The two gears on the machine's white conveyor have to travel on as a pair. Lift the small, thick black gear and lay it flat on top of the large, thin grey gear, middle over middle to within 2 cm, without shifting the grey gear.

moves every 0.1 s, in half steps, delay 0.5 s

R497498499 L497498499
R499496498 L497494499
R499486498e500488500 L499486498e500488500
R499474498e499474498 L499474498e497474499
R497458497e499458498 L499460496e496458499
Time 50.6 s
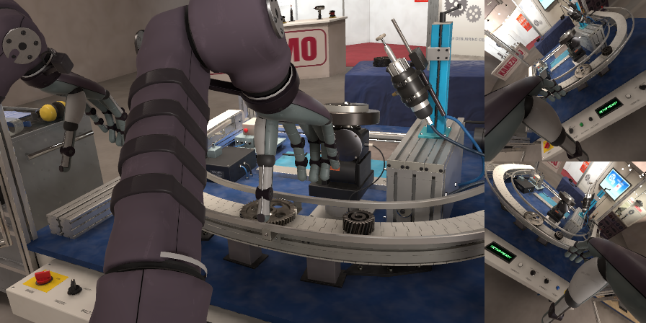C520 R503563393501600500551500586114t515476637i521609641m504609641r487610636l472611618e468571306 L426559441501600498449499414114t515524637i521391641m504391640r487390636l472389618e365572377

R497446497e501452502 L497448497e504452501
R497436499e500450513 L497436499e520452504
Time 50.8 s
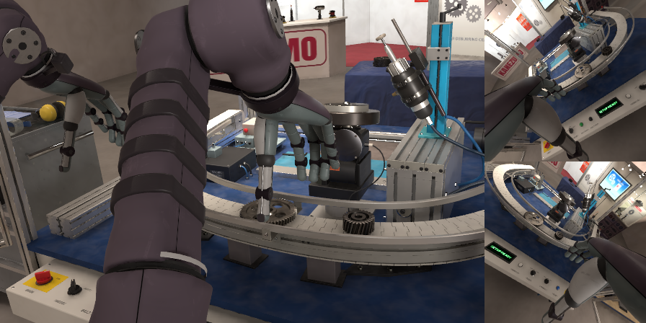C520 R503563393501600500551500586114t515476637i521609641m504609641r487610636l472611618e468571306 L426559441501600498449499414114t515524637i521391641m504391640r487390636l472389618e365572377

R499436498e501448515 L497434499e522452503
R500440500e501448508 L499440498e514450504
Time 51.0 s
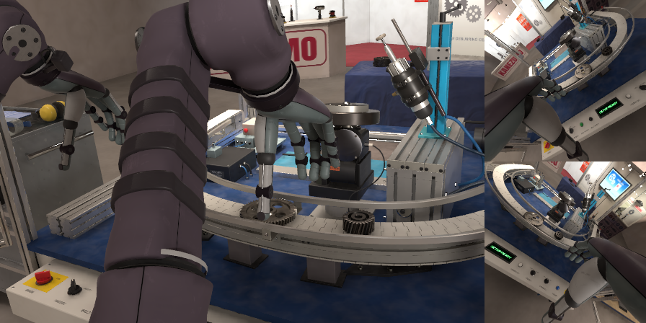C520 R503562393501600500551500586114t515476637i521609641m504609641r487610636l472611618e468571307 L426558441501600498449499414114t515524637i521391641m504391640r487390636l472389618e365571378

R497444499e501448502 L499444498e504448501
R497446499e500446500 L497446499e500446500
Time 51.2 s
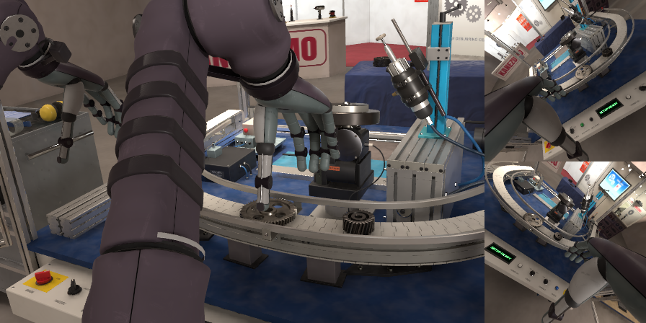C520 R503558393501600500551500586114t515476637i521609641m504609641r487610636l472611618e468568307 L426554441501600498449499414114t515524637i521391641m504391640r487390636l472389618e365568377

R497446499e500446500 L497446499e500446500
R497444499e500446500 L497446499e500448500
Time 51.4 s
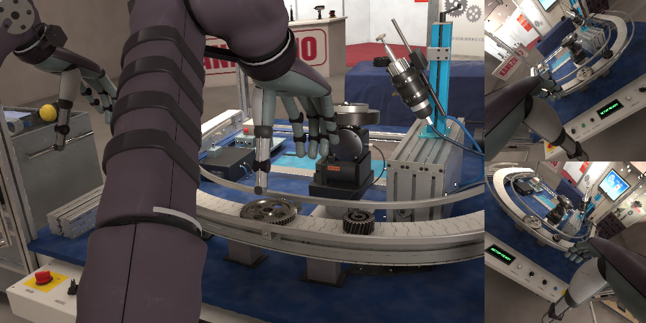C520 R503552393501600500551500586114t515476637i521609641m504609641r487610636l472611618e468563307 L426548441501600498449499414114t515524637i521391641m504391640r487390636l472389618e366564378

R497444497e500448500 L497446499e500448500
R497446497e500448500 L497446499e501448502
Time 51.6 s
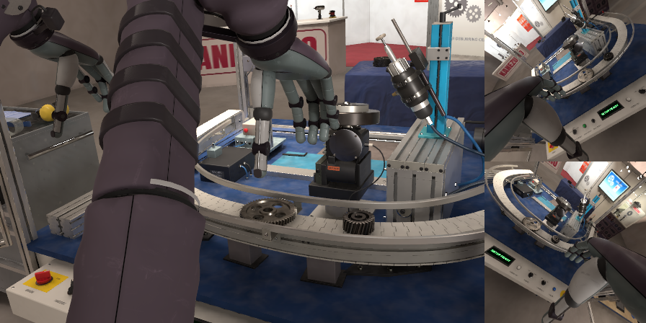C520 R503549393501600500551500586114t515476637i521609641m504609641r487610636l472611618e468559308 L426544441501600498449499414114t515524637i521391641m504391640r487390636l472389618e368560378

R497448499e500448500 L499446498e498448501
R499446498e500448500 L499446498e500448500
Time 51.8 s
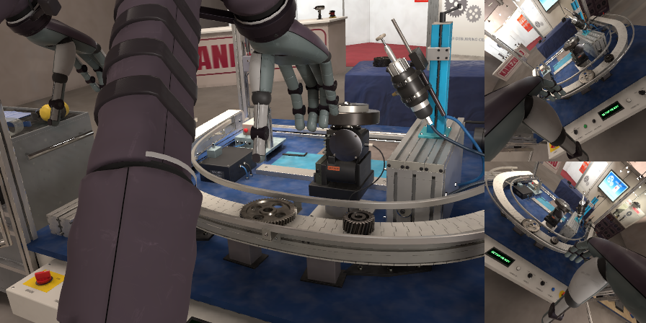C520 R503544393501600500551500586114t515476637i521609641m504609641r487610636l472611618e468554308 L426540441501600498449499414114t515524637i521391641m504391640r487390636l472389618e368555378

R499446498e500448500 L499446496e497446499
R499446498e500448500 L497446497e497446499
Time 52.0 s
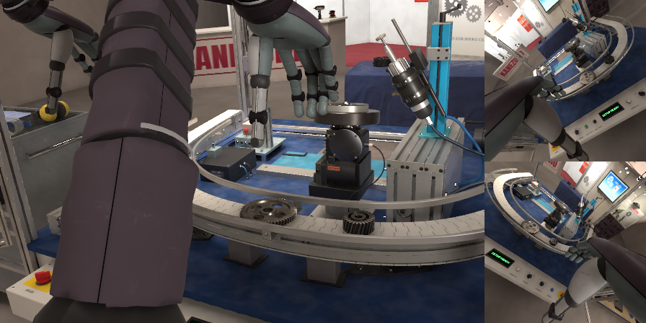C520 R503538393501600500551500586114t515476637i521609641m504609641r487610636l472611618e468550309 L426534441501600498449499414114t515524637i521391641m504391640r487390636l472389618e368550378

R497446499e500448500 L497446497e498448501
R497450499e501448496 L497450499e494446500
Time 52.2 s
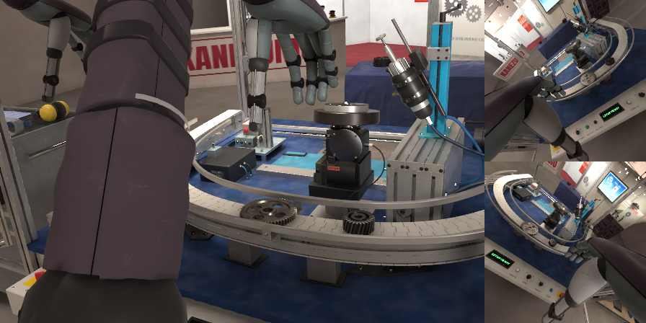C520 R503535393501600500551500586114t515476637i521609641m504609641r487610636l472611618e468545309 L426531441501600498449499414114t515524637i521391641m504391640r487390636l472389618e368546378

R497458499e499446485 L497460499e478444497
R497472497 L497472499e478458497
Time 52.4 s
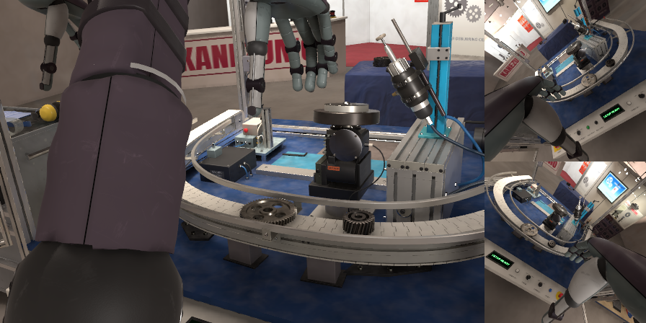C520 R503529393501600500551500586114t515476637i521609641m504609641r487610636l472611618e468541308 L426525441501600498449499414114t515524637i521391641m504391640r487390636l472389618e368541378

hold
hold
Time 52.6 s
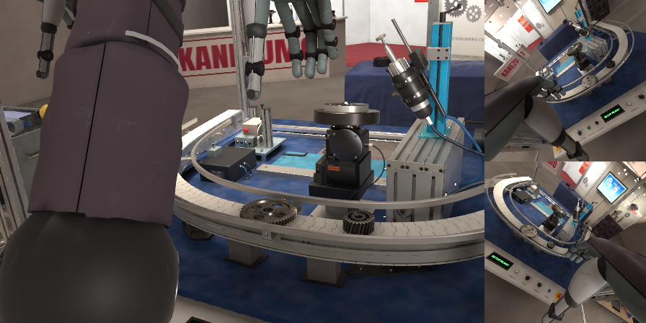C520 R503524393501600500551500586114t515476637i521609641m504609641r487610636l472611618e468536308 L426520441501600498449499414114t515524637i521391641m504391640r487390636l472389618e368537378

hold
R509504514503502501500t500503501i500497500m500496500r500497500l500497501
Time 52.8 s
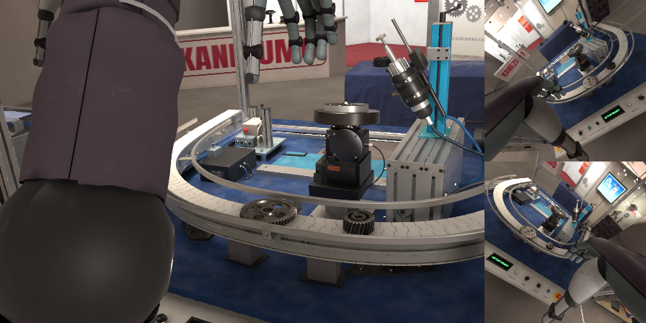C520 R503520393501600500551500586114t515476637i521609641m504609641r487610636l472611618e468531308 L426516441501600498449499414114t515524637i521391641m504391640r487390636l472389618e367532378

R519512532505504503500t500511502i500488500m500488500r500488500l501490503
R531526557508506506500i500488500m500488500r500488500
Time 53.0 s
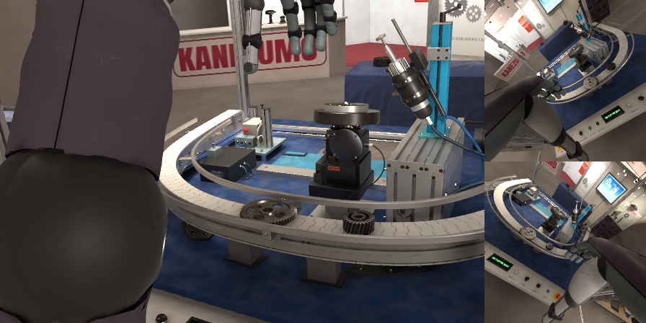C520 R503518393501600500551500586114t515476637i521609641m504609641r487610636l472611618e468527307 L426514441501600497449498414114t515524637i521391641m504391640r487390636l472389618e365527377

R541540575511508507500t500508501i500490500m500495500r500490500l500493501
R549552585511510509500t500504500m500495500l500496500
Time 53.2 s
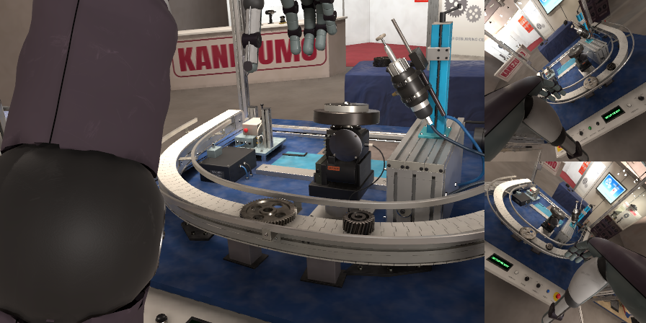C520 R503518393501600500551500586114t515476637i521609641m504609641r487610636l472611618e468526306 L426514441501600498449499414114t515524637i521391641m504391640r487390636l472389618e364527377

R554560590514510510500t500507501m500498500
R557566591516512510500t500502500m500497500
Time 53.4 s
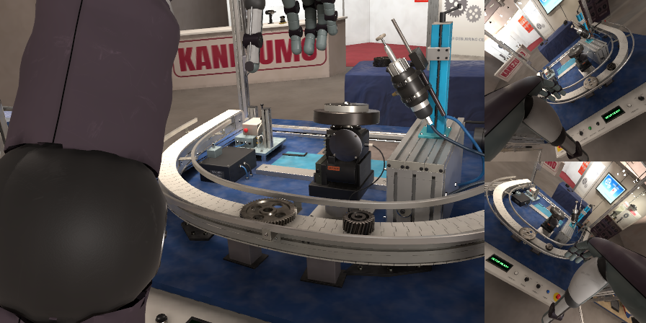C520 R503518393501600500551499586114t515476638i521608641m504609641r487609636l472610619e468526307 L426514441501600498449499414114t515524637i521391641m504391640r487390636l472389618e365527377

R558574593516512510500
R557580591516512510500
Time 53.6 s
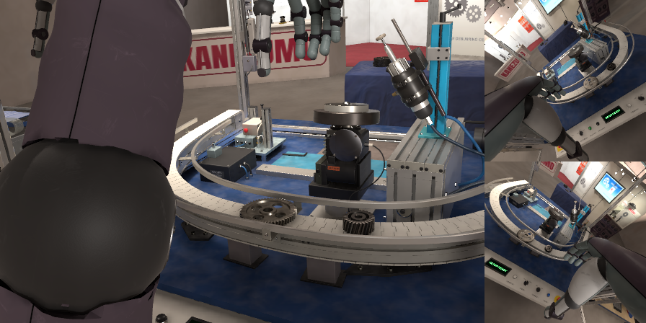C520 R507521400499600503553498585097t515486639i521598641m504598641r488598636l473601621e469527309 L426514441501600498449499414114t515524637i521391641m504391640r487390636l472389618e365527377

R553586590516512510500t500499500
R551590586516512510500
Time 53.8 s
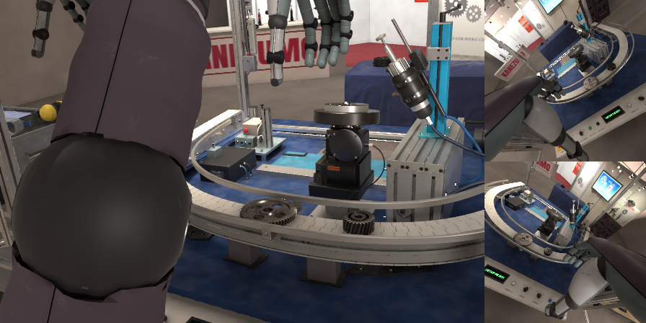C520 R511526407496600506556497583092t515489640i521595641m504596641r488596636l473598621e470528313 L426514441501600498449499414114t515524637i521391641m504391640r487390636l472389618e365527377

R548592583514512510500
R547592579514512510500
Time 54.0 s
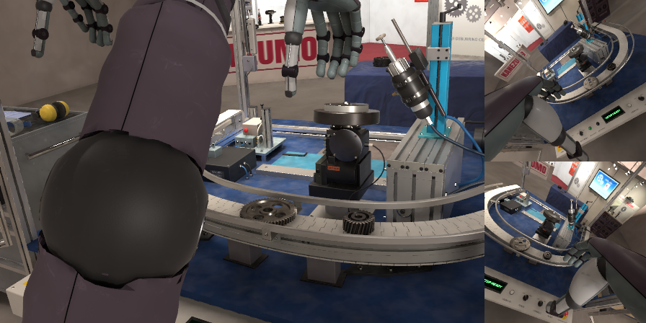C520 R516532416493599510559496581089t515491640i521595641m504595641r488596636l473598621e472529317 L426514441501600498449499414114t515524637i521391641m504391640r487390636l472389618e365527377

R548592575516512510500
R549596572516512510500
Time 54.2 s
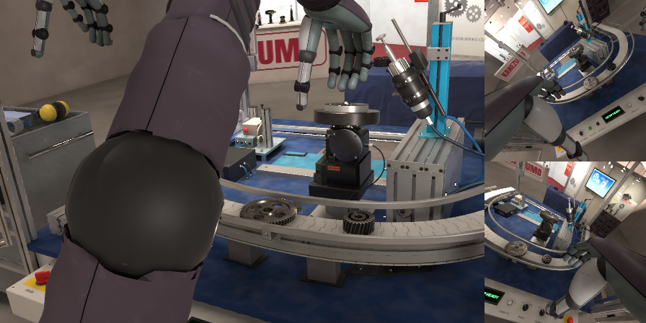C520 R521539424491598515562494579090t515490640i521595641m504595641r488596636l473598621e474531321 L426514441501600498449499414114t515524637i521391641m504391640r487390636l472389618e365527377

R547600573516512510500
R546604576516512510500
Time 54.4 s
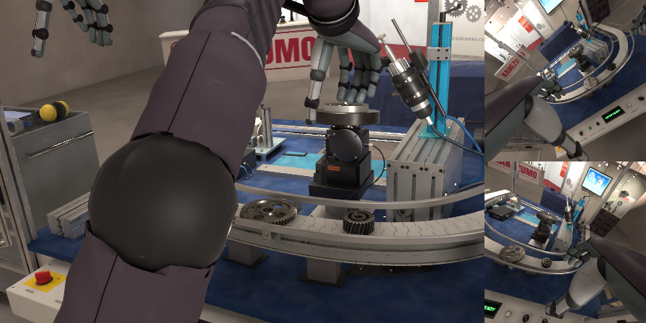C520 R525547432488597519565493576090t515490640i521595641m504595641r488596636l473598621e476533324 L426514441501600498449499414114t515524637i521391641m504391640r487390636l472389618e365527377

R544604578516512510500
R542606577516512510500
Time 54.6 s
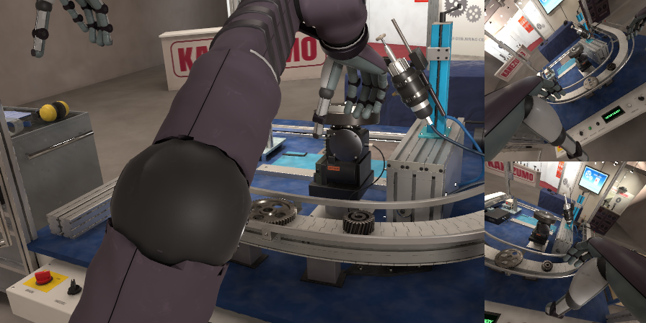C520 R529555439486596523567492574090t515490640i521595641m504595641r488596636l473598621e479535328 L426514441501600498449499414114t515524637i521391641m504391640r487390636l472389618e364527377

R537606576516510510500
R536610570514512510500
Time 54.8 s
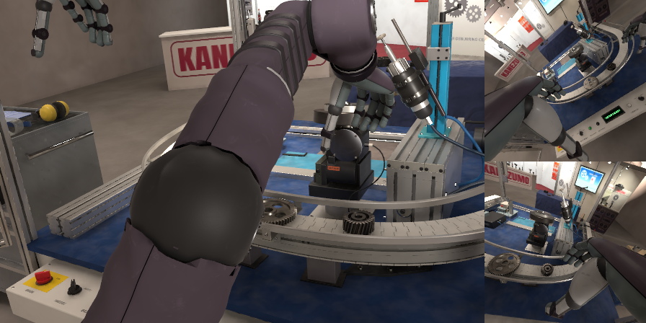C520 R532561444484595527569491571090t515490640i521595641m504595641r488596636l473598621e481537331 L426514441501600498449499414114t515524637i521391641m504391640r487390636l472389618e364527377

R534610567514512510500
R529606564514512510500
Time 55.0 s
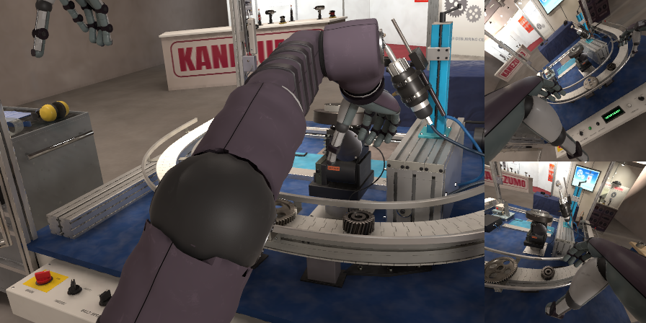C520 R537573453482593532573491568090t515490640i521595641m504595641r488596636l473598621e483541335 L426514441501600498449499414114t515524637i521391641m504391640r487390636l472389618e364527377

R524598562515510508500
R516578549513508506500
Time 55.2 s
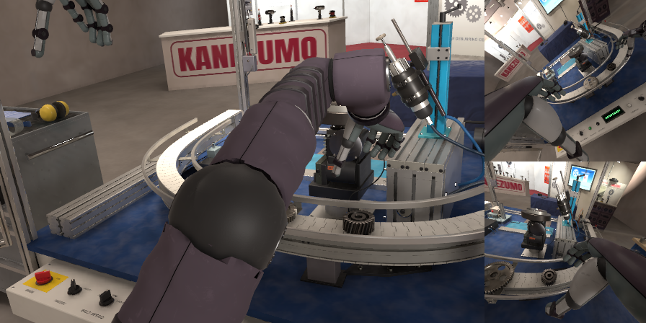C520 R541582460480591537575490565090t515490640i521595641m504595641r488596636l473598621e486545340 L426514441501600498449499414114t515524637i521391641m504391640r487390636l472389618e364527377

R510556537508506506500
R504530520505504503500
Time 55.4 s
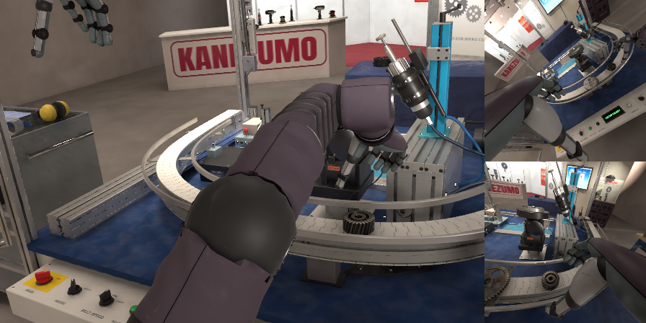C520 R543589465479589540577490563090t515490640i521595641m504595641r488596636l473598621e488550345 L426514441501600498449499414114t515524637i521391641m504391640r487390636l472389618e364527377

hold
hold
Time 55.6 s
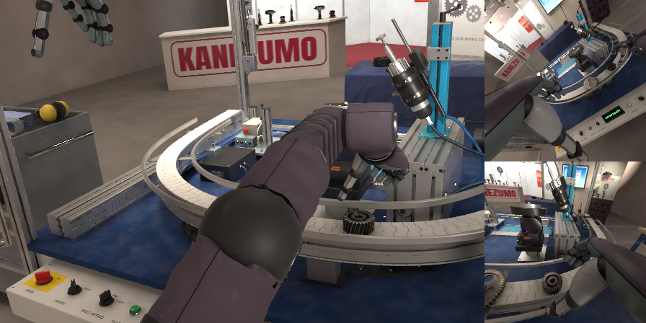C520 R546598471477587544579490560090t515490640i521595641m504595641r488596636l473598621e490555350 L426514441501600498449499414114t515524637i521391641m504391640r487390636l472389618e364527377

hold
R497498499
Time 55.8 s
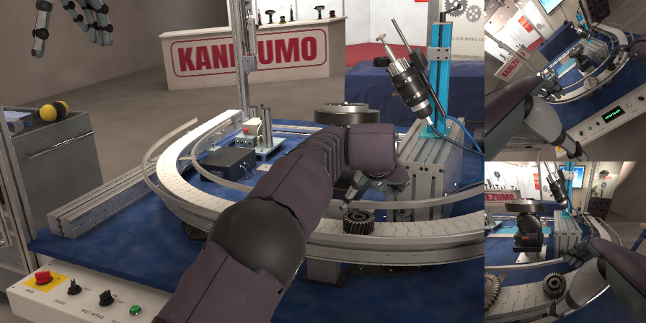C520 R548608477476584549581490557090t515490640i521595641m504595641r488596636l473598621e491560354 L426514441501600498449499414114t515524637i521391641m504391640r487390636l472389618e364527377

hold
hold
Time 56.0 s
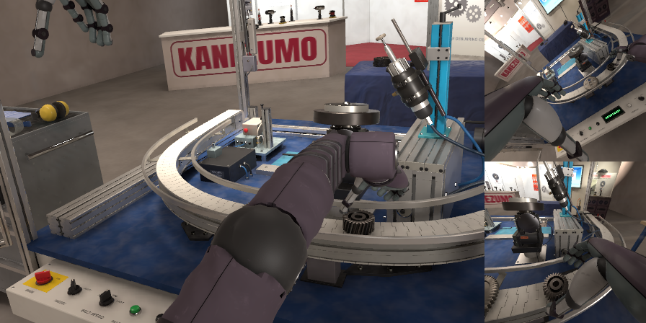C520 R549610479476583550582490556090t515490640i521595641m504595641r488596636l473598621e491563357 L426514441501600498449499414114t515524637i521391641m504391640r487390636l472389618e364527377

hold
R497496497
hold
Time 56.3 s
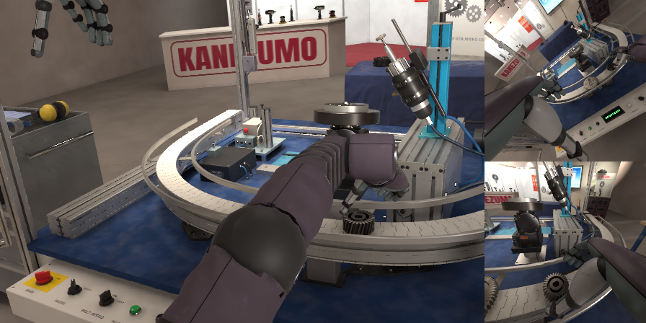C520 R549610479476583550582490556090t515490640i521595641m504595641r488596636l473598621e491563357 L426514441501600498449499414114t515524637i521391641m504391640r487390636l472389618e364527377

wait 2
R499510504
R501524510
R499544517
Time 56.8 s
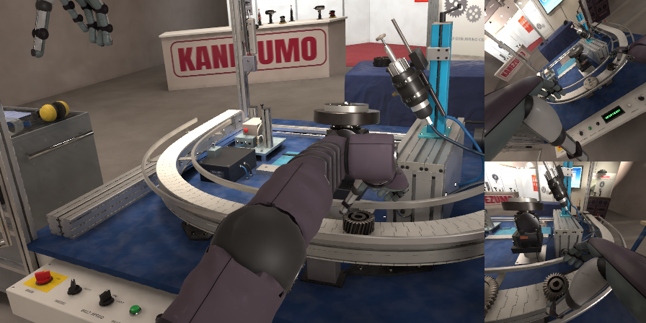C520 R549610479476583550582490556090t515490640i521595641m504595641r488596636l473598621e491563357 L426514441501600498449499414114t515524637i521391641m504391640r487390636l472389618e364527377

R500554519
R497558518
R497552516e507530515
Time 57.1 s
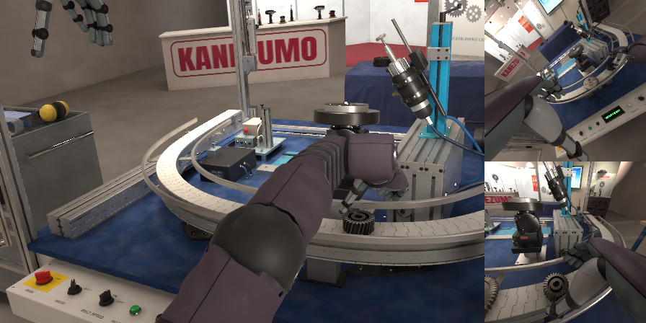C520 R549610479476583550582490556090t515490640i521595641m504595641r488596636l473598621e491563357 L426514441501600498449499414114t515524637i521391641m504391640r487390636l472389618e364527377

R495542512
R494530508
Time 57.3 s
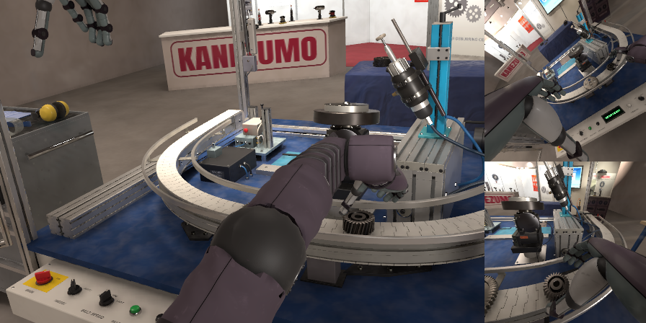C520 R549612480476583550582490556090t515490640i521595641m504595641r488596636l473598621e491564358 L426514441501600498449499414114t515524637i521391641m504391640r487390636l472389618e364527377

R495518504
hold
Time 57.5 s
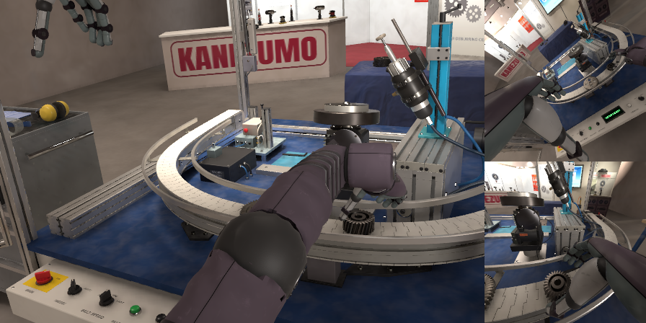C520 R549617482476583550582490556090t515490640i521595641m504595641r488596636l473598621e491567360 L426514441501600498449499414114t515524637i521391641m504391640r487390636l472389618e364527377

hold
hold
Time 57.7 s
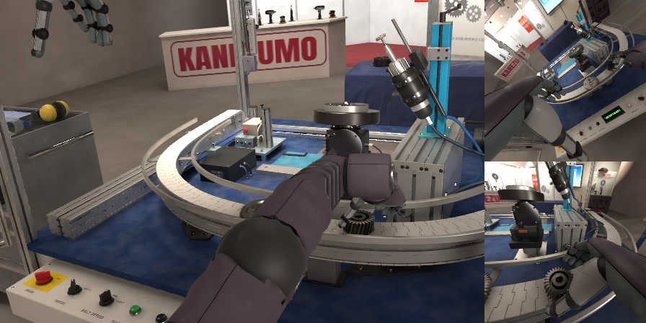C520 R549622483476583550582490556090t515490640i521595641m504595641r488596636l473598621e492570361 L426514441501600498449499414114t515524637i521391641m504391640r487390636l472389618e364526377

Rt500505500i500494500m500494500r500494500l500495500
Rt500511500i500488500m500488500r500488500l500489500
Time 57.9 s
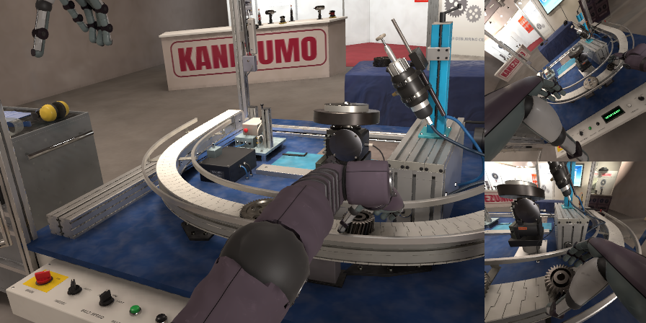C520 R548625485476583550582490556090t515490640i521595641m504595641r488596636l473598621e492571362 L426514441501600498449499414114t515524637i521391641m504391640r487390636l472389618e364526377

Rt500511500i500488500m500488500r500488500l500489500
Rt500510500i500488500m500488500r500488500l500490499
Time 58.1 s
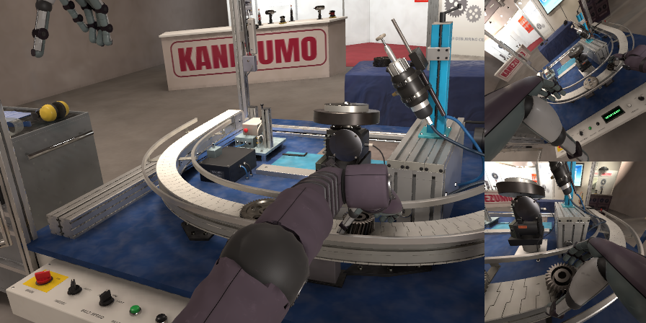C520 R548626485476583550582490556090t515490640i521595641m504595641r488596636l473598621e492571362 L426514441501600498449499414114t515524637i521391641m504391640r487390636l472389618e364526377

Rt500511500i500500499r500488500l500489500
Rt500504500i500498499m500499499r500496500l500495500
Rt501518499i499490498m500496498
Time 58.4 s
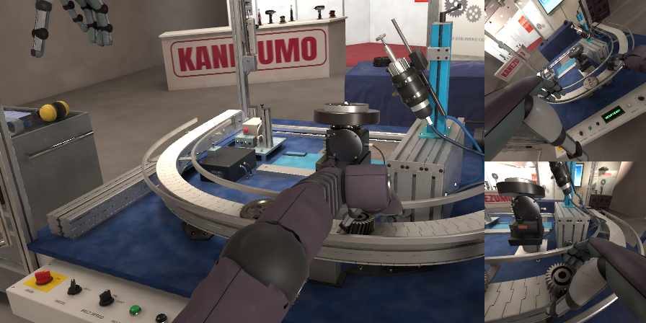C520 R548626485476583550582490556090t515490640i521594641m504595641r488595636l473598621e492571362 L426514441501600498449499414114t515524637i521391641m504391640r487390636l472389618e364526377

Rt501532497i499481498m500491498
R497494499t502536495i499480497m500489498r500498499
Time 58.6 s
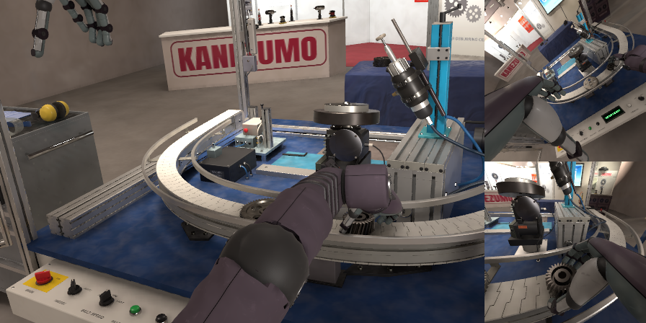C520 R548626485476583550582490556070t515499640i521584641m504584641r488585636l473588621e492571362 L426514441501600498449499414114t515524637i521391641m504391640r487390636l472389618e364526377

R498482501t502537494i499477496m500487497r500495499l500498500
R496468501m501486497l500497500
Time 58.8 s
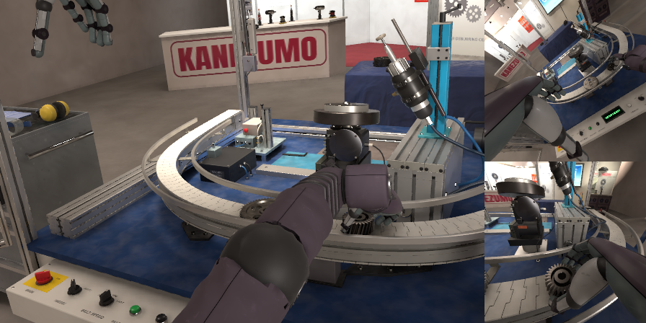C520 R548626485476583550582490556066t515501640i521582641m504581641r488578636l473582621e492572362 L426514441501600498449499414114t515524637i521391641m504391640r487390636l472389618e364526377

R484446507
R464430514r501496500
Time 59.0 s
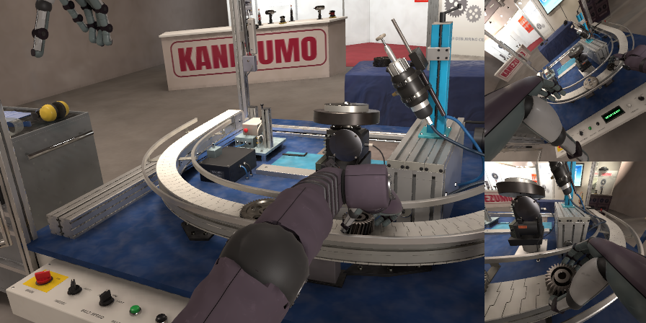C520 R548626485476583550582490556065t515502640i521583640m504582640r487577636l473580621e492571362 L426514441501600498449499414114t515524637i521391641m504391640r487390636l472389618e364526377

R440424528
R418432539
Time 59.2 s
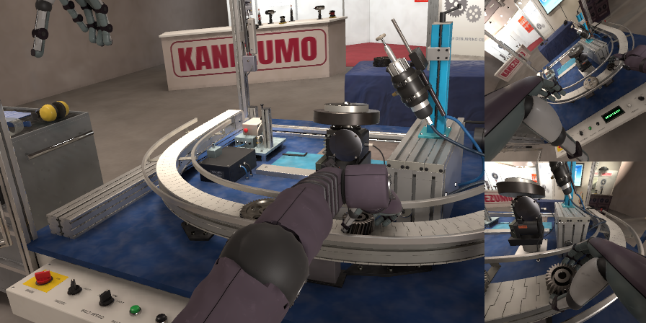C520 R548626485476583550582490556063t515504640i521582641m504582640r488577636l473580621e492571362 L426514441501600498449499414114t515524637i521391641m504391640r487390636l472389618e364526377

R402448549500502500500
R393464554
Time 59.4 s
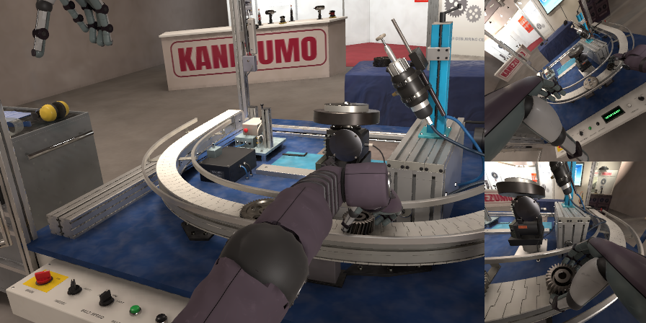C520 R548625485476583550582490556063t515504640i521582641m503582640r487576636l473578621e492572362 L426514441501600498449499414114t515524637i521391641m504391640r487390636l472389618e364526377

R388476556
R388484556
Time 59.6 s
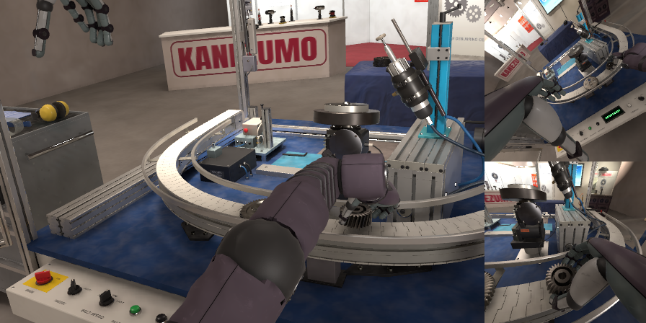C520 R547621486476583550582490556063t515504640i521582641m504582640r487576636l473577621e490570362 L426514441501600498449499414114t515524637i521391641m504391640r487390636l472389618e364526377

R389492553
R393498552
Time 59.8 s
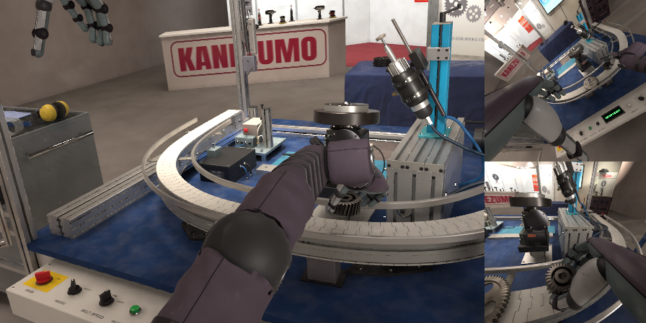C520 R540614489476583550582490556063t515504640i521582641m504582641r488575636l473577621e487568364 L426514441501600498449499414114t515524637i521391641m504391640r487390636l472389618e364526377

R406506547
R421514541
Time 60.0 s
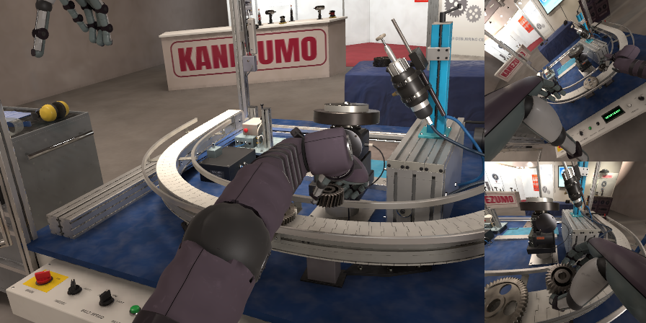C520 R531611494476583550583490555063t515504640i521582641m504582641r488575636l473577621e481566367 L426514441501600498449499414114t515524637i521391641m504391640r487390636l472389618e364526377

R444520529
R463520516
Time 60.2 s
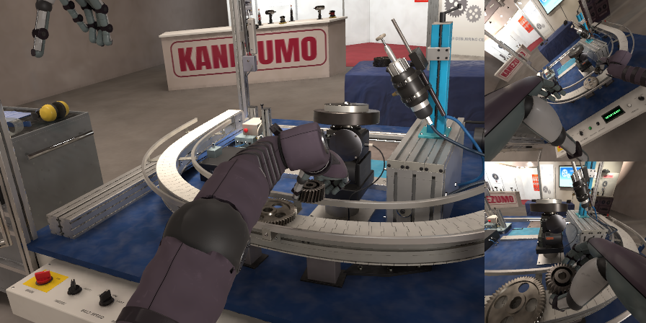C520 R521610499476583550583490555063t515504640i521582641m504582641r488575636l473577621e475566370 L426514441501600498449499414114t515524637i521391641m504391640r487390636l472389618e364526377

R481512506
Rt503538493r500496499
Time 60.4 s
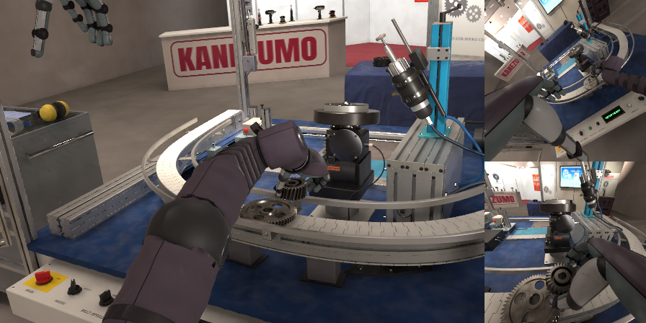C520 R512610504476583550583490555063t515504640i521582641m504582641r488575636l473577621e470567373 L426514441501600498449499414114t515524637i521391641m504391640r487390636l472389618e364526377

hold
hold
